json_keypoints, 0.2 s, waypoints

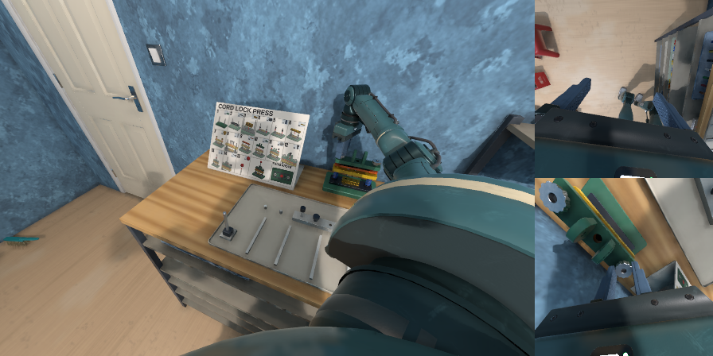R 379 -691 974, 0 0 -100, 2 100 0, 27. L 365 301 1076, 17 3 -98, 17 -99 0, 110. Base. Head -42 38. Camera 93 -57 1355, 58 -53 -62, -67 -74 0
{"right": {"points": [379.4, -691.2, 1094.3, 378.7, -714.5, 974.2, 379.6, -667.1, 974.4]}, "left": {"points": [344.5, 297.3, 1194.5, 375.9, 237.0, 1076.2, 353.9, 364.7, 1076.3]}, "base": [0.0, 0.0, 0.000], "head": [-0.734, 0.666]}

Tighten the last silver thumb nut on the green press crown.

{"right": {"points": [378.8, -691.6, 1094.4, 378.5, -701.9, 974.4, 379.9, -681.6, 974.4]}, "left": {"points": [344.4, 296.9, 1194.6, 375.8, 236.7, 1076.3, 353.9, 364.4, 1076.4]}, "head": [-0.732, 0.666]}
